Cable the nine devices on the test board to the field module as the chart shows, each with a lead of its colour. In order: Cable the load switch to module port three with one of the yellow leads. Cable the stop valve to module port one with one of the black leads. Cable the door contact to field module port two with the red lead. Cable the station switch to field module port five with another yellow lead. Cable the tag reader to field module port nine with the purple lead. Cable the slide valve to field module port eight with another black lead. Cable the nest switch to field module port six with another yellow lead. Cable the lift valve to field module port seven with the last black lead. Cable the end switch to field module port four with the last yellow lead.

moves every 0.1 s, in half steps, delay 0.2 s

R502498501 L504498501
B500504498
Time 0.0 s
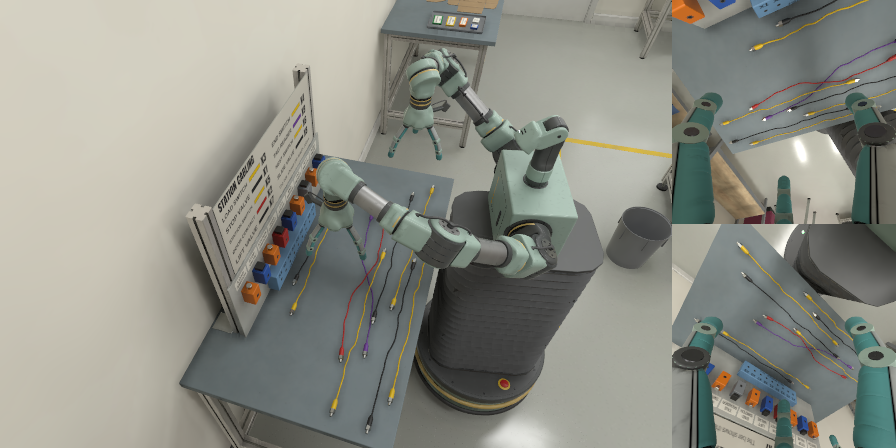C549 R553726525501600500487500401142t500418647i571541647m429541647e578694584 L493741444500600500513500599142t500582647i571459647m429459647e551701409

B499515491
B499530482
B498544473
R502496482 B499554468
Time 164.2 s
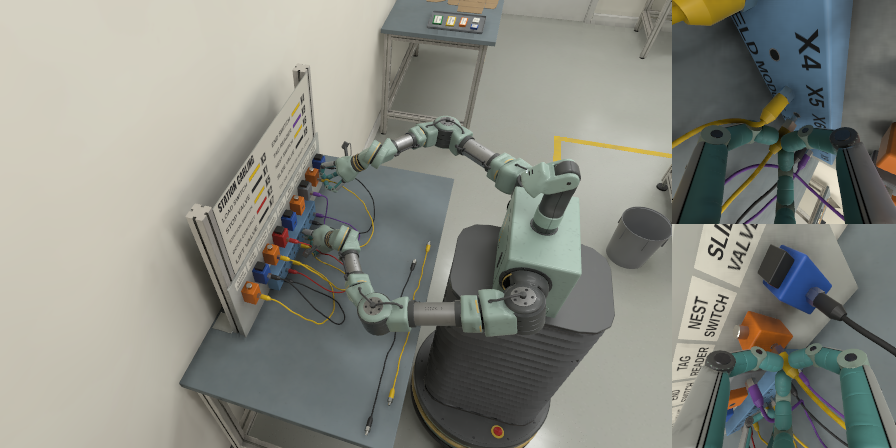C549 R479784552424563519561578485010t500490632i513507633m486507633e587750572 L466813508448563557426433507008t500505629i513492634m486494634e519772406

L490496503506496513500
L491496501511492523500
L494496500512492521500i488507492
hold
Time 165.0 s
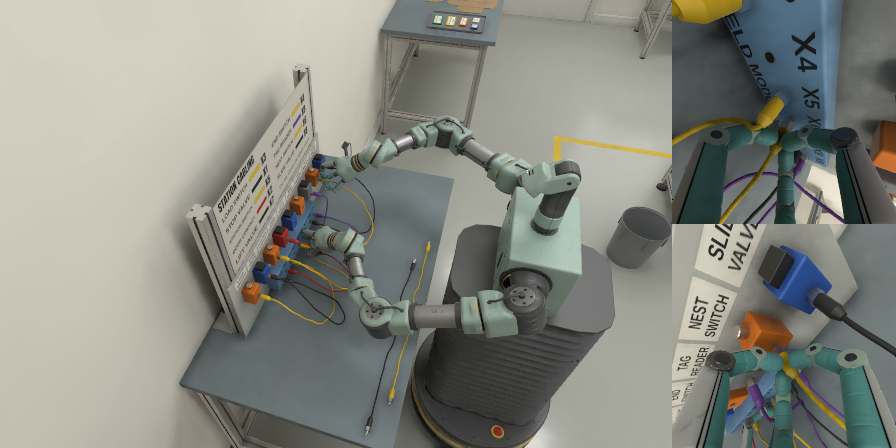C549 R479783552424563519561578485010t500490632i513506633m486507633e587750572 L465813509439555558433426500008t500505629i513491634m486494634e521777406

R496496499503502510500t500504498i481494485m519494486 L494494498504494508500t500495496i483511487m518508486
R494496500504504518500t500509494i476491478m524491479 L494492500504486512500t500490493i478514481m523511480
R494494500508506526500 L494492500507478517500i478514480m524511479
R493492502509508529500t500507496i481492485m519492485 L494492500507474517500m523511479
R496492501509508529500t500501500i493497496m507497496 L494492498508476520500t500499499i484511486m518508485
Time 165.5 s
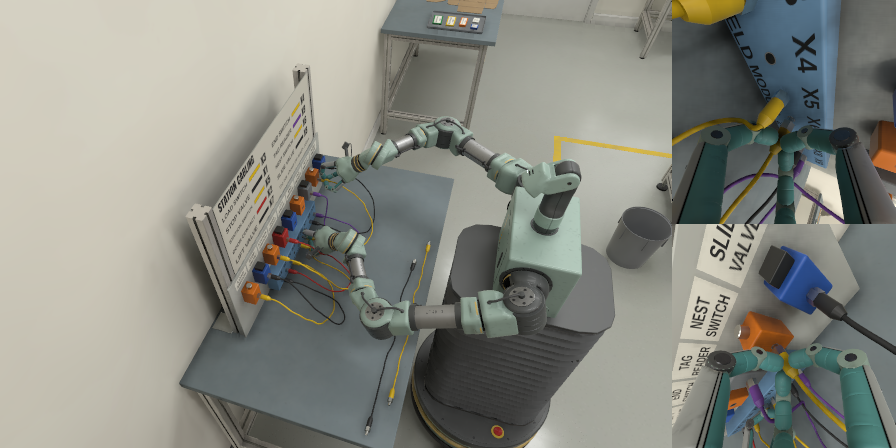C549 R479783552422560520558580485010t500491632i513507633m486507633e588751572 L465812509437553557435424498007t500504628i513492634m486494634e521779406

R498494499509508529500t500497502i501500500m499500500 L496492494509476518500t500510504i495504494m506502493
R503496499509508529500t500495502i502501500m498501500 L500492494508476520500t500518507i504499498m498496497
R506498496509506529500t500494501i503502500m497501500 L503496492509476518500t500519507i505498499m496495498
R508506494505504521500t500494500i504502500m496502500 L507504498505480515500t500511504i506497501m496495500
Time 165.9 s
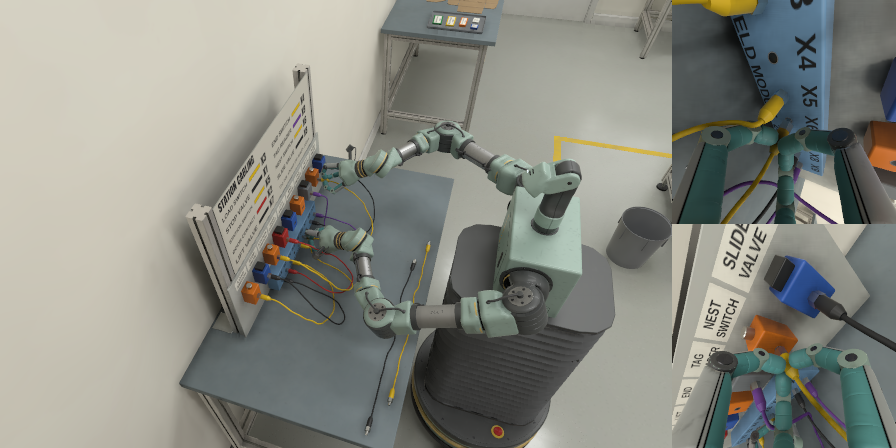C549 R479783552415547525545588486010t500493631i514507633m486507633e589756573 L464812509426545549443419488007t500503626i513492633m486495634e524785410

R508512494t500491500i505503500m495503500 L508512503505486510500t500504501
R506516496i503503500m498502500 L504516506i505498501m499499500
R503516497t500505501i495498500m505498500 L502516505502494505500t500493499i498502500m504502500
R501512496t500505501i495498500m505498500 L499512504t500494500i496502500
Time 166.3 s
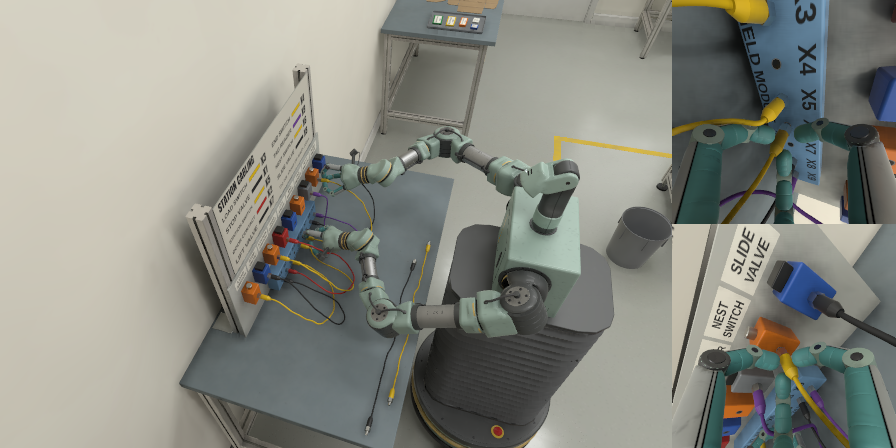C549 R479784552411535529533594489021t500484632i518509633m482509633e591762574 L464812508417537541451415479025t500521633i517490632m482490632e527791414

R499506497t500505500i495497500m505498500 L497506501t500495500
R497504497t500499500i495497500m505498500 Lt500496500i495502500m504503500
Rt500499499i495497500m505498500 Lt500501500i495503500m504502500
R496502499i495497499m500500499 L498498499m502501500
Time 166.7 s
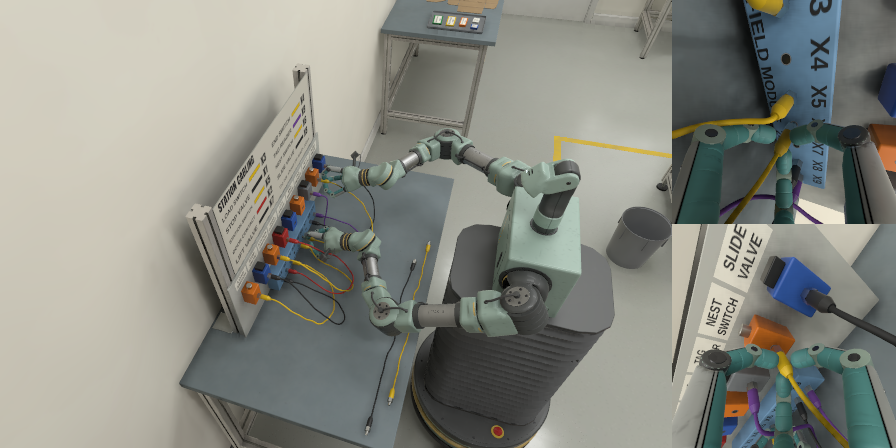C549 R479785552411534529532594489016t500485634i514508633m485508633e591764574 L464815509415535540454414477018t500516633i516491633m485491632e529793416

Rt500507496i493496494m507496495 Lt500500499i499501499
Rt500513492i486493487m514492488 Lt500493496i492504494m509505494
Rt500518488i481490482m519489483 L498496499t500488493i486508488m514508488
R499502497t500517489m518489484 Lt500488493m515509488
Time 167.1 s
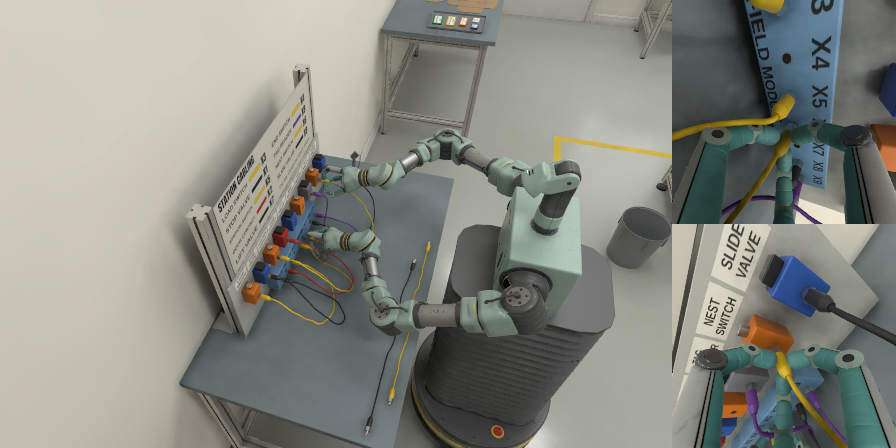C549 R479786552411534529532594489013t500483633i511506633m487507632e591764573 L464815509415535540454414477015t500516632i513493633m487492633e529793416

Ri483489484 L500500500t500488492i486508488
R496506499i483490485 L497502501t500486491i484509487m516509487
R494506500t500516489m517490486 L493504502t500485490i483510485m518510485
R489506502 L489504502t500484490i482510485
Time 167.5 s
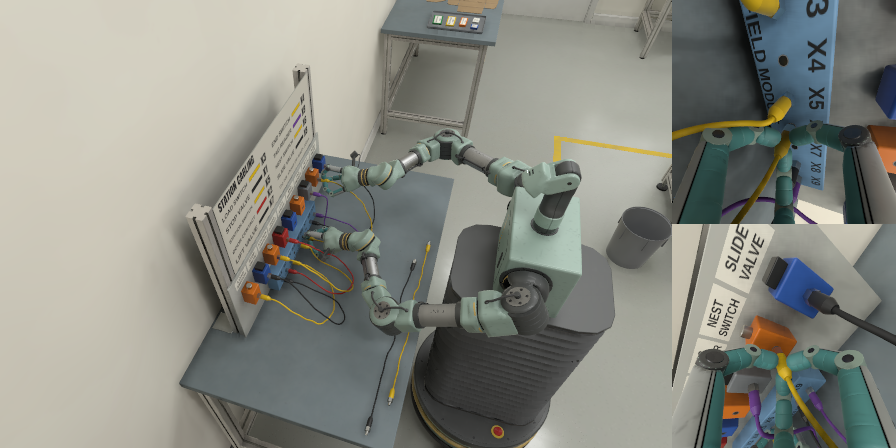C549 R479785552410533529531594489011t500484632i510506631m489506631e591764573 L463814509415535539454414477011t500515632i511494631m488493631e529792416

R484506503 L485504505m518511485
R481506506 L483506507
R478508507 L480506508
R478508507 L480506508
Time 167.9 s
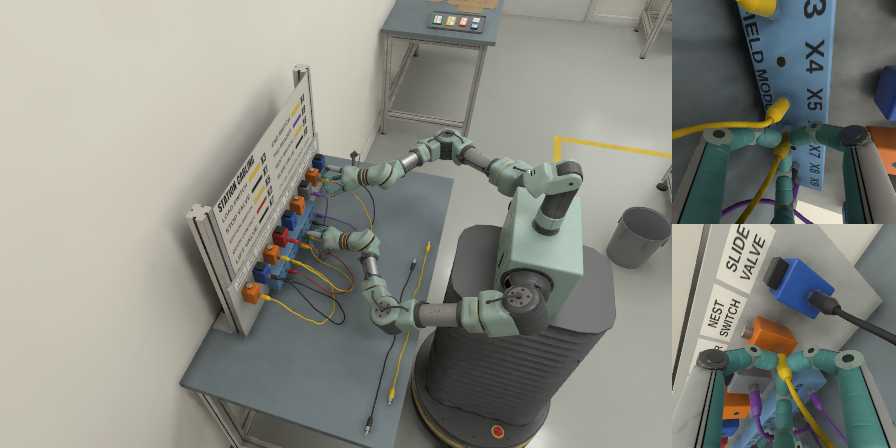C549 R478785552410533529531594489010t500485632i510506631m489506631e590764573 L463814509415534539455414476011t500514631i511494630m489493631e529792417

Ri484489487m517489487
Ri483490485m518489485
hold
hold
